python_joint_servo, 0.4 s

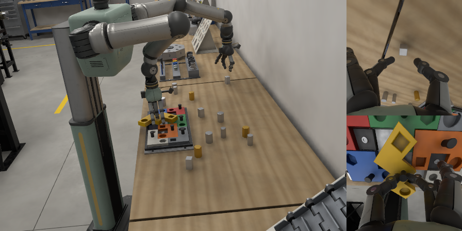R joints 98 -7 -121 132 -60 -16 -67, 241 4 73, 2 2 -100, 34 -94 -1, 7, tips 0 -15 144, 23 78 145, 0 10 145, -23 78 145. L joints 100 58 -130 57 -66 21 -144, 537 609 105, 0 0 -100, 57 -82 0, 42, tips 0 31 145, 23 -103 129, 0 -29 146, -23 -103 129. Torso joints 827. Base. Camera 694 -1444 772, -23 88 -42, 97 21 -9
right.servo_j([1.717, -0.121, -2.106, 2.296, -1.052, -0.272, -1.178])
right.gripper.move(0.007)
right.move_thumb(0.000, -0.015, 0.144)
right.move_index(0.023, 0.078, 0.145)
right.move_middle(0.000, 0.010, 0.145)
right.move_ring(-0.023, 0.078, 0.145)
left.servo_j([1.750, 1.011, -2.262, 0.996, -1.156, 0.364, -2.506])
left.gripper.move(0.042)
left.move_thumb(0.000, 0.031, 0.145)
left.move_index(0.023, -0.103, 0.129)
left.move_middle(0.000, -0.029, 0.146)
left.move_ring(-0.023, -0.103, 0.129)
torso.move(0.827)
base.move(0.000, 0.000, 0.000)

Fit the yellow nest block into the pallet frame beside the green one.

right.servo_j([1.723, -0.122, -2.108, 2.292, -1.050, -0.271, -1.232])
right.gripper.move(0.000)
right.move_thumb(0.000, 0.007, 0.132)
right.move_middle(0.000, -0.022, 0.125)
left.move_thumb(0.000, 0.031, 0.144)
left.move_middle(0.000, -0.030, 0.146)
